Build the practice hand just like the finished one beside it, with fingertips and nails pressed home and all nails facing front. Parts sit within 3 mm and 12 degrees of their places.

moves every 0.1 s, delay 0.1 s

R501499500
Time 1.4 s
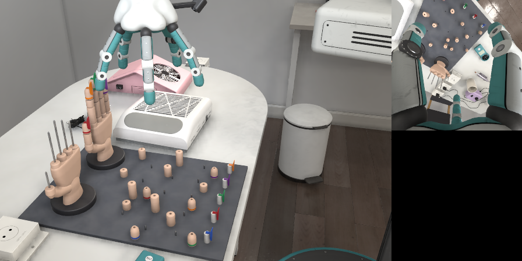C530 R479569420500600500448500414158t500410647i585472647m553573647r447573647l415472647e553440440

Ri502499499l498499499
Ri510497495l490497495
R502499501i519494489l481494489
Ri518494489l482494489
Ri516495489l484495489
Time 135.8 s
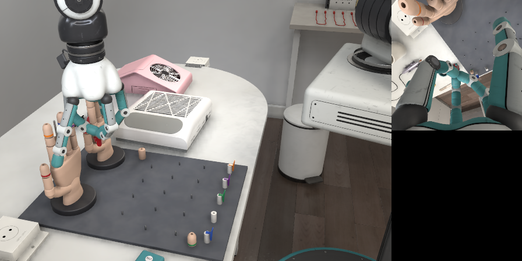C530 R452594410501600500597499477000t500493632i592470644m505505633r495505633l403468642e542486436

R454483499501500501500
R459490500501500501500
R466498499
R478510500
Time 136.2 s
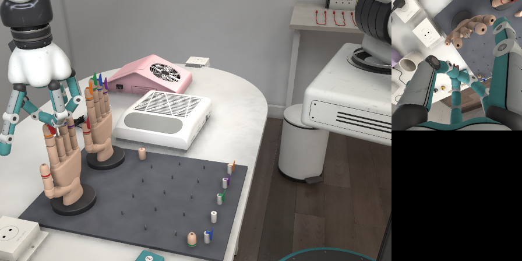C530 R432588410502600502597499477000t500493632i592470644m505505633r495505633l403468642e529500434

R490521501
R497528501
R500529501
R501523502
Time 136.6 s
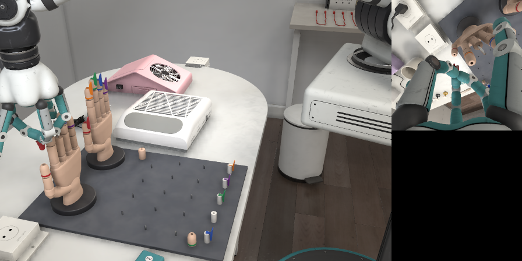C530 R427598410501600502597499477000t500493632i592470644m505505633r495505633l403468642e523510433

R501516502
R501507501
hold
hold
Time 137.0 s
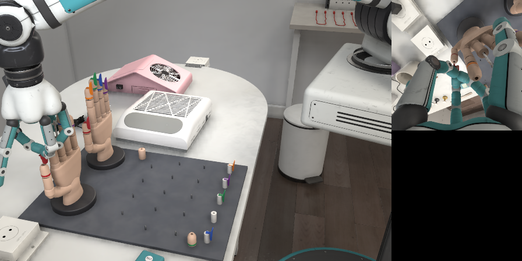C530 R427605410501600502597500477000t500493632i592470644m505505633r495505633l403468642e522513433

hold
R502499500
R502500500
R502503499
R503506500
R503507500
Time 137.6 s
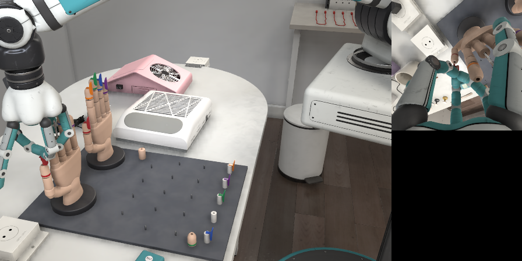C530 R427606410501600502597500477000t500493632i592470644m505505633r495505633l403468642e522513433

R502506501
R502506501
R502504501
hold
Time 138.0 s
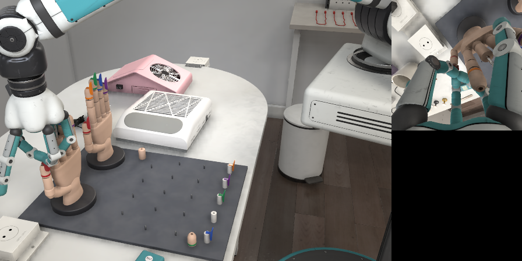C530 R428609410501600502597500477000t500493632i592470644m505505633r495505633l403468642e522514433

hold
hold
R501499500499496499500
R501498501498493498500
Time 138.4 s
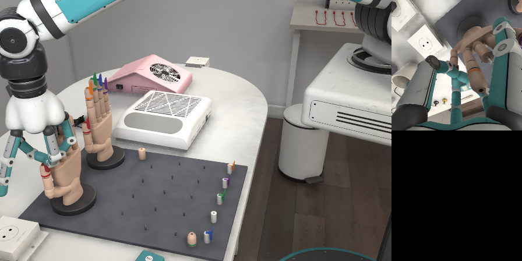C530 R428609410501600502598499478000t500493632i592470644m505505633r495505633l403468642e522514433

R501498502498492498500t500502499i499500500m497498497r502496497
R501499501498492498500
R501501500499495498500
R501503501
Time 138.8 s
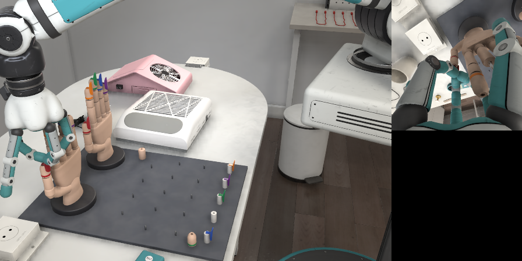C530 R428609410504600499599496490000t500493632i591470644m505505632r495505633l403468642e520516434

R502504501
R502505501
hold
Rm498498499r502497498
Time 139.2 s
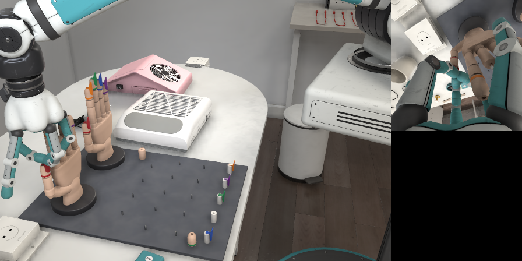C530 R428610410504600499599496490000t500493631i591470644m505505632r494505633l403468642e520517434

R502504501t500501500m499499500r501499500
Rt500499500m500500501r500500501
Rm501501500r500501500
Rt500498500r499501500
Rm501502500
Rt500496501m503504501r498503501
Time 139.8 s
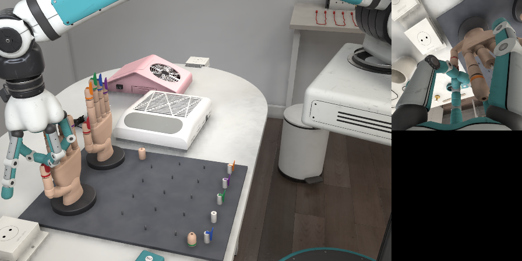C530 R428610410505600499599495490000t500492631i591470644m505505631r494506632l403468642e520517434

Rt500491502i507498496m505508502r496506501l495498496
Rt500485503i512496493m508513503r495508501l490497493
Rt500489502i513496492m508514503r496507500l489497492
Rt500497501i512496492m505509503l490497492
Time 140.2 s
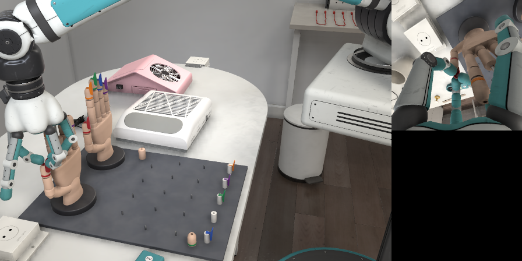C530 R428611411505600499599495490013t500484632i597468641m508510630r491511633l399467639e520518434

Ri510497492m500501501
Rt500502500i507498494m499497500r500501500
Rm498497500
Ri504499496l496499496
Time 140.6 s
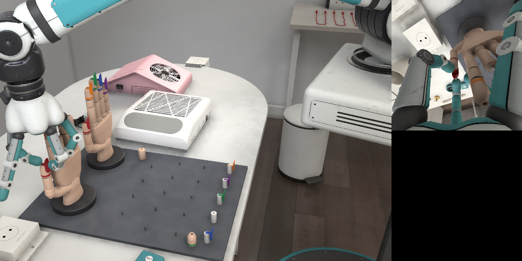C530 R428611411505600499599495490024t500480633i609465633m512517633r488515633l392465634e520517434

hold
Ri503499498
Rl498499498
Ri503499497
R502498501
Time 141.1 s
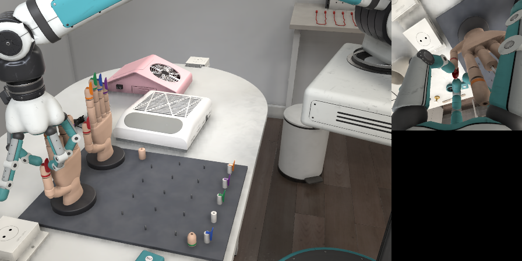C530 R428611411505600499599495490022t500481633i611464631m511516633r489515633l392465633e520517434

R502493501l496499496
R502488500
R501486500l497499498
R501489500
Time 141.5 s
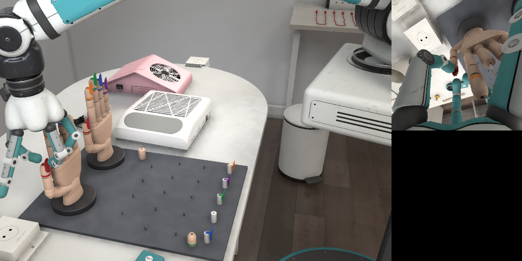C530 R428609411505600499599495490022t500481633i613464629m511515633r489515633l392465634e520516434

R501493501l496499496
Rl497499497
hold
hold
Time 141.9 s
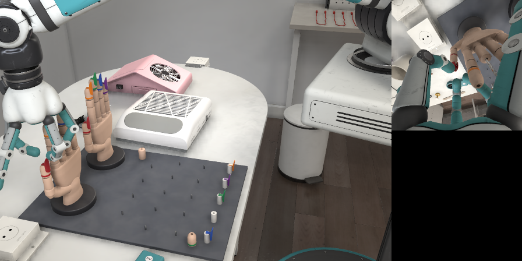C530 R428606411505600499599495490022t500481633i613464629m511515633r489515633l389464630e521515434

Rt500497502m502502502r498502502
Rt500482512m511514512r490514512
Rt500457517m526535517r475535517
Rt500443512m534547512r466547513
Rt500451502m531542502r469543502
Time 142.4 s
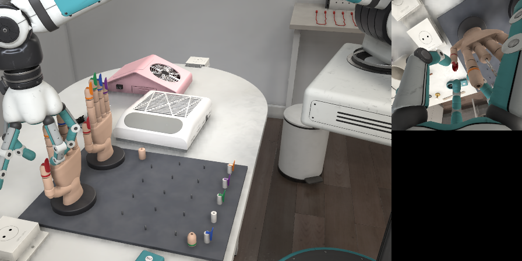C530 R428606411505600499599495490058t500461645i613464629m522529645r479529645l388464630e521515434

Rt500470496m519527496r481527496
hold
hold
hold
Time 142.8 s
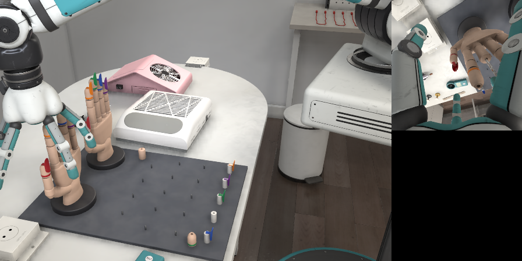C530 R428606411505600499599495490158t500411647i613464629m552571647r448571647l388464630e521515434

R502491501t500508500m498498500r502497500
R502481503500502501500t500512500m496494500r504494500
R505473507500507501500t500512500m495492500r505492500
R508469511500512501500t500508500m494492500r506492500
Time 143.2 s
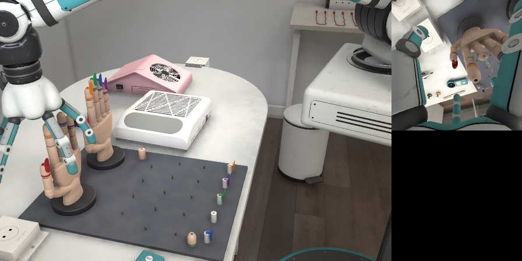C530 R428603411504600499599496489153t500418647i613464629m550570647r450569647l388464630e522513435

R511471515500515501500t500506500m494492500r506492500
R512474517500517501500t500504500m494492500r506491500
R512478519500517501500t500504500m494492500r506491500
R512480520500517501500t500505500m494491500r506491500
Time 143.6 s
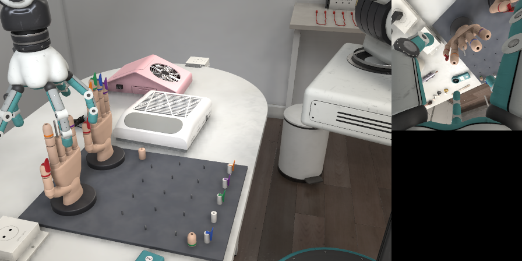C530 R432591417502600499595497468130t500427647i613464629m543559647r457559647l388464630e527502438

R514482522500517501500t500506500m494491500r507491500
R515484523500517501500t500507500m494491500r507491500
R515485522500517502500t500508500m494491500r507491500
R515487522501517501500t500508500m493491500r507491500
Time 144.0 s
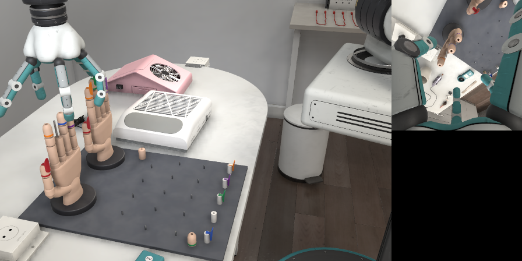C530 R437583426500600498583499444108t500434647i613464629m536549647r465548647l388464630e534492443

R515488523501517501500t500508500m493491500r507491500
R516490524501517501500t500508500m493491500r507491500
R516491524501517501500t500508500m493491500r507490500
R516493524501517501500t500509500m493490500r507490500
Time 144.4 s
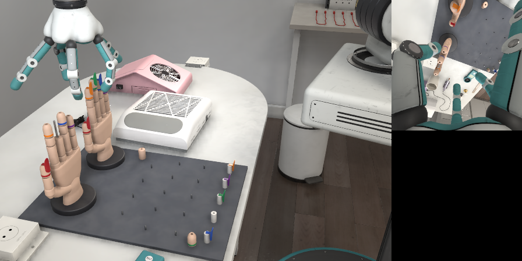C530 R443579436497600499565501424083t500444647i613464629m528538647r473537647l388464630e542484447

R516495525501517501500t500510500m493490500r507490500
R517497526501517501500t500511500m493490500r507490500
R517500526501518501500t500511499m493490499r504495499
R516502526501517501500t500511499m496495499r504495499
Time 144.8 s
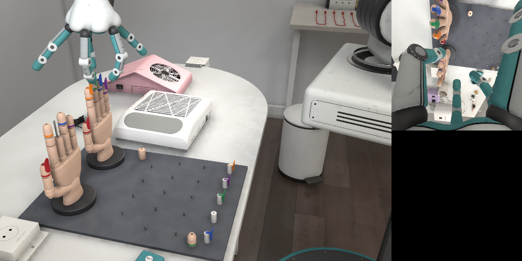C530 R450577447496600501543503410056t500457647i613464629m520527647r481526647l388464630e548478451

R515505525501517500500t500511500m497496500r503496500
R514508523502517500500t500511500m498498500r502497500
R513511522502517501500t500502499m497496499r502497499
R513514520501517501500t500511494i496501503m492489494r507489494l503501503
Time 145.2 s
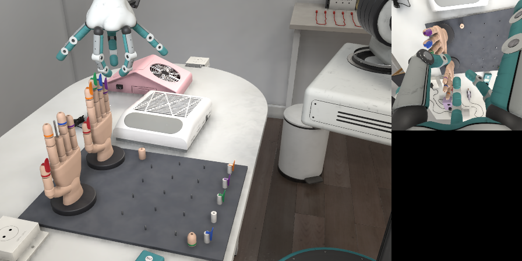C530 R456579458496600504518505402038t500470647i613464629m515521647r485521647l388464630e553475454

R512518518501517500500t500502500i500499500m500499500r500499500l499500499
R511521516502517500500i501499499m502503501r498502501
R510523513502517500500t500498503
R509524511502517500500t500504499i499501501m498498499r502498499l501500501
